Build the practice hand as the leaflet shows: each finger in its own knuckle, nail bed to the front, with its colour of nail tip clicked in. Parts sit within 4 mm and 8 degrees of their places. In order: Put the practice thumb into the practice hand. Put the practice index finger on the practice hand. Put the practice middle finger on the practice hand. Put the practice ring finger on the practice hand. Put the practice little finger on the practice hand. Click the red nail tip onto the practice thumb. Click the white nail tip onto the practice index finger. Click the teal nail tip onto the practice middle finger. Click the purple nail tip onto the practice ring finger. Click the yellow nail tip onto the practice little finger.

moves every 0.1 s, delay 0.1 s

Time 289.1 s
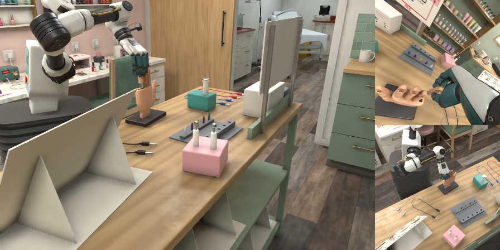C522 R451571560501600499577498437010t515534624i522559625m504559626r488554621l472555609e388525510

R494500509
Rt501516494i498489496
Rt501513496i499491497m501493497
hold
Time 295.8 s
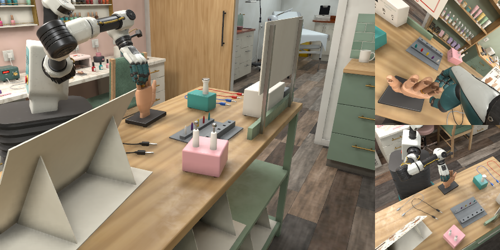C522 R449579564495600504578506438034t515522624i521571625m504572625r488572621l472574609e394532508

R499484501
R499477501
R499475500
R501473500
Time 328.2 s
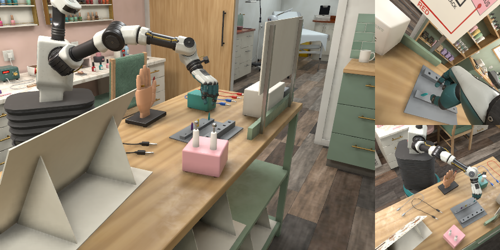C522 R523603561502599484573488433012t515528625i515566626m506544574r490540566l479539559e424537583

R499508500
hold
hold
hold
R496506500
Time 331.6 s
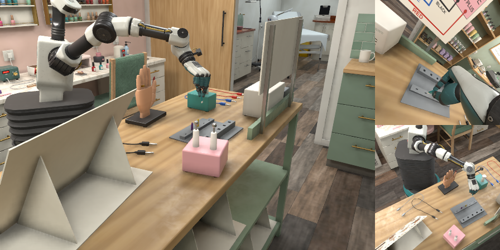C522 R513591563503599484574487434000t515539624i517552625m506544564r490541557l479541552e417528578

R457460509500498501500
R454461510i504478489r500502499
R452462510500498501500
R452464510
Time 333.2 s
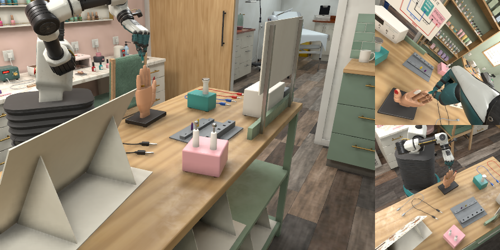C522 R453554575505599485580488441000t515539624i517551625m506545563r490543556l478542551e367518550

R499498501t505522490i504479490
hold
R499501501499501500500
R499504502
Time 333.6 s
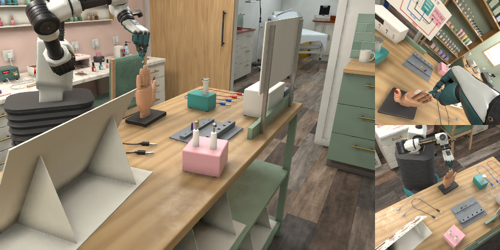C522 R453554575504599485580488441000t515539624i517552625m506545563r490543556l478542551e367518550

R499505502499501500500
R499504502
R499503501
R500503500
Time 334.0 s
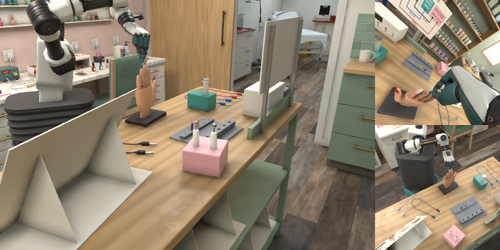C522 R453557575504599484579487440000t515539624i517552625m506545563r490543556l478542551e368518550

R501503499
R502504499
R501504500
R500504502
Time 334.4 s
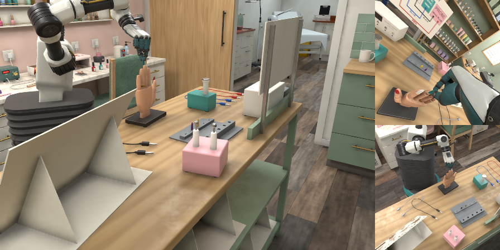C522 R454559575504599484579487440000t515539624i517552625m506545563r490543556l478542551e369520549

R499503502
R499503501
R499503500
R498503501
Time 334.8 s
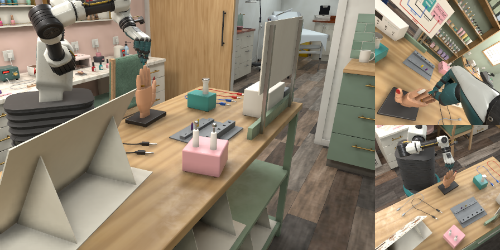C522 R454561575504599484579487440000t515539624i517552625m506545563r490543556l478542551e370521548

R498503502
R499503502
R499504501
R499504500
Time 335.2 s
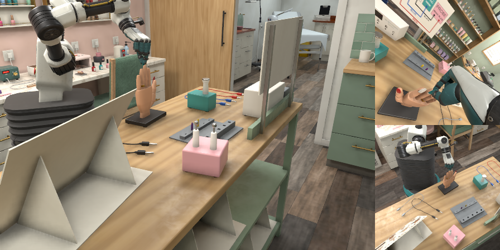C522 R454562575504599484579487440000t515540624i517552626m506545563r490543556l478542551e371523547

R499504501
R499504502
R498502502
R499500501
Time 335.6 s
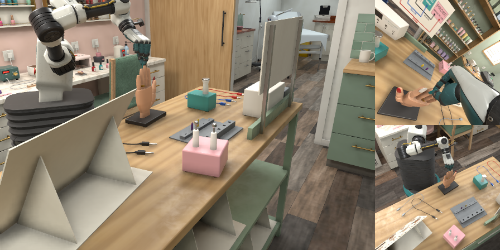C522 R453563575504599484579487440000t515540623i517552626m506545563r490543556l478542551e371524546

R499499501t505520492
hold
hold
Rt504514495i503485494
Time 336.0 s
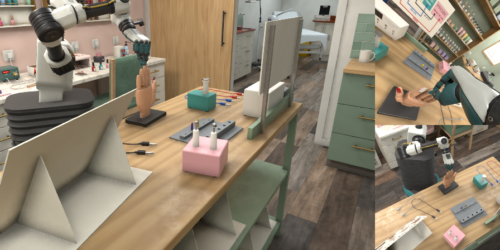C522 R453563575504599484579487440000t515540624i517552626m506545563r490543556l478542551e371524546

Rt501504499i501497499
Rt499499500i499502500
Rt499497500i497503500
Rt500493500i498507499m500500501r500499501l500500501
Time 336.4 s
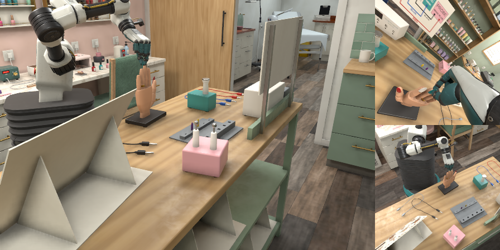C522 R453563575504599484579487440000t515539624i517554626m506545563r490543556l478542551e371524546

Rt500487500i498513499m500500502r500498503l500499504
Rt500491500i499511499m500499507r500497504l500499503
Rt500496500i499506500m500499504r500499506l501498505
Rm500497505r500499504l500499503
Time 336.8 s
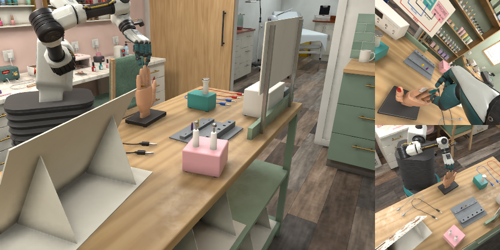C522 R453563575504599484579487440012t515528624i515566625m507544567r490541559l478541554e371524546

Rm500498504l500500503
R500495501i500499500m500499504r500500502l500500502
R500486500r500500502
R504479497499501500500r500500502l501500501
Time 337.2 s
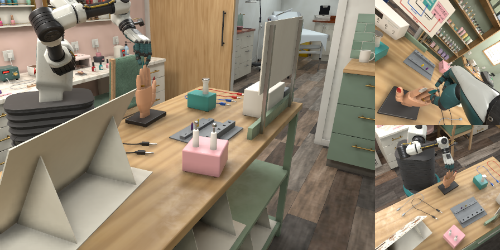C522 R453562575504599484579487440011t515528624i515566625m507542572r490540563l478540558e371524546

R515482487498502501500m500501501r500500502l501500501
R526492478498502501500
R536504470498502501500m500501501
R539512467497502501500m500501501l500499501
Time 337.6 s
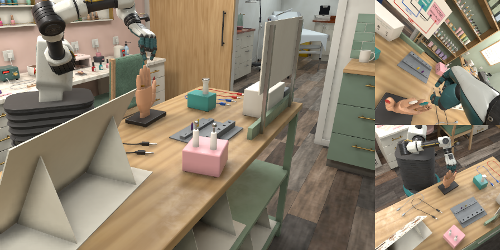C522 R461557568502598482578487438011t515528624i515566625m507543573r490540566l479540559e372519550

R539519468497502502500
R536522470497502501500
R535524471497502501500
R535527471497501501500
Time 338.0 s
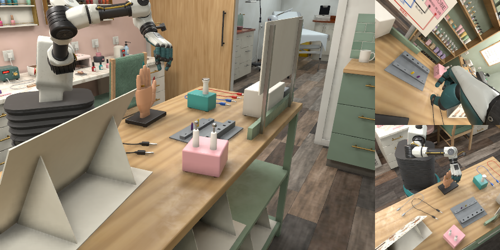C522 R477566555498598479576487437011t515528624i515566625m507543574r490540566l479539560e383522551

R536529471497501501500
R536532472497502500500
R533535473497502500500
R529537476497501500500
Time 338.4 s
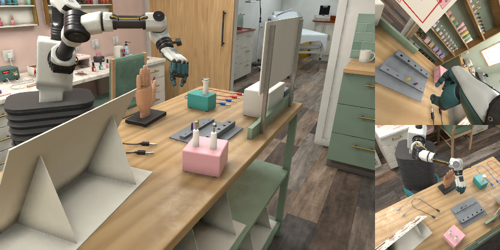C522 R492579543495597475575487435011t515528624i515566625m507543574r490540566l479539560e395526556

R525540479498501500500
R520539483498501500500
R513536488
R507532493
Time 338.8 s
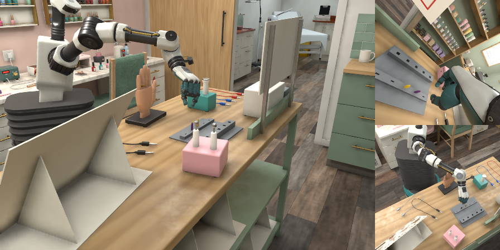C522 R502596534493596472574486434011t515528624i515566625m507543574r490540566l479539560e407532562

R503525498
R501518501499501499500
R499509502
R498502502500500500500
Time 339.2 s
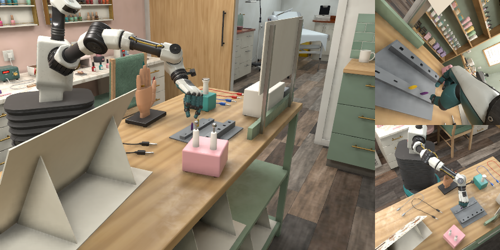C522 R504606533494596472573485434011t515528624i515566625m507543574r490540566l479539560e412537563

hold
hold
R499506501
R499514502
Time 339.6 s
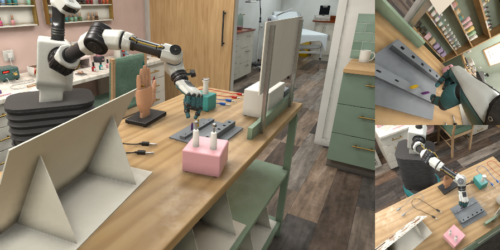C522 R504606533494596472574486434011t515528624i515566625m507543574r490540566l479539560e412537563

R499517501
R498513501
R497506500
R497501501
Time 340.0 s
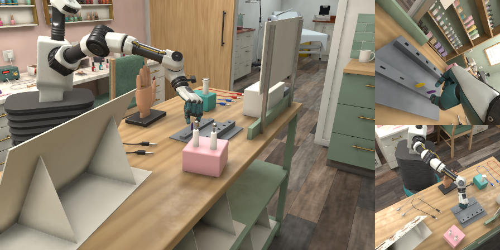C522 R504613533493596472574486434011t515528624i515566625m507543574r490540566l479539560e414540564

hold
hold
Rt500504500i500496500
hold
Ri500496500
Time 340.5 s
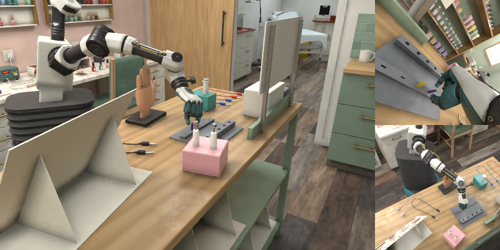C522 R504614533493596472574486434009t515530624i515564625m507543574r490540566l479539560e414540564

Rt500503500i501496500
Rt500503500i501496500
Ri500496500
Rt499503500i500496500
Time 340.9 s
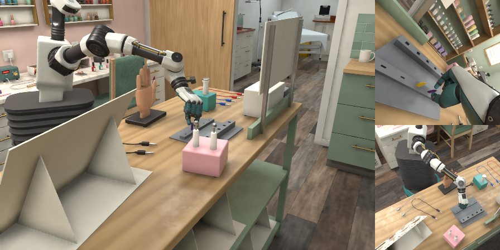C522 R504614533493596472574486434002t516534624i516559625m507543574r490540566l479539560e414540564

Rt499503500i500496500
Rt500503500i501495500
Rt500504500i501495500
hold
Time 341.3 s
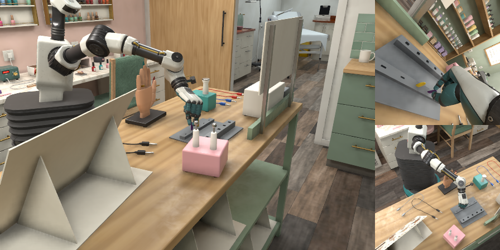C522 R504613533493596472574486434000t515537624i516554626m507543574r490540566l479539560e414540564

Rt500502499i500496498
Rt501510496i502488495m500500498r500500498l500501498
Rt502519492i503481491m500500497r500500497l501500497
Rt503522491i504480490m500500497l501500497
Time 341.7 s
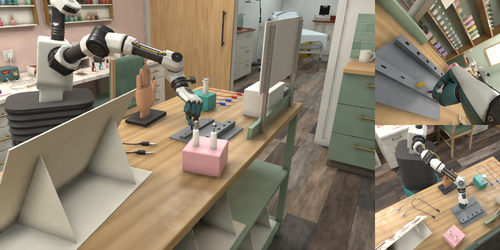C522 R504614533493596472574486434000t515538624i517552625m507543573r490540565l479539559e414540564

Ri503480490m500500497r500500497l501501497
Rt503520492m500500497r500500497l501500497
Rm500500497l500500498
R498495501m500500497r500500497l500500498
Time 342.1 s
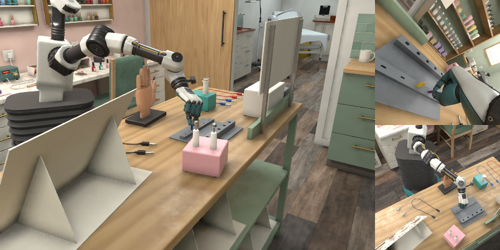C522 R504614533493596472574486434000t515539624i517551625m507544569r490540561l479539555e414540564

R498490501
R498484501m500500497r500501497l500501498
R498480501
R495475502
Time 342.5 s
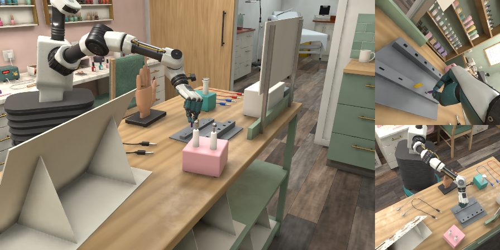C522 R504610533494596472574486434000t515539624i517551625m507544566r490541558l479540553e413539564

R490469504500499500500m500501498r500501499l500501499
R484462509
R477458514500499500500
R471456518500498500500t504521491i504481491r499501499l500501499
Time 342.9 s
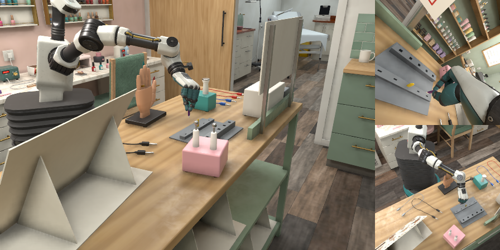C522 R500597535494596472574485435000t514539624i517551625m507545563r490541557l478541552e408534561

R467458520
R465460522500498500500
R465463524500498501500
R464465526
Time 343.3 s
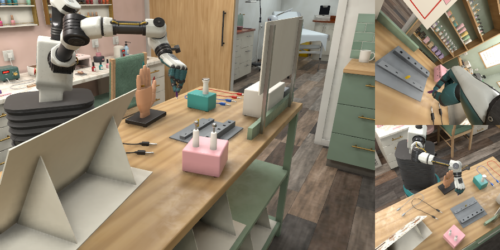C522 R488581543496596472576485437000t515539623i517552625m507545563r490542556l478542551e395529553

R462467526500498501500
R462469526
R461470526501498501500
R462471527501498501500
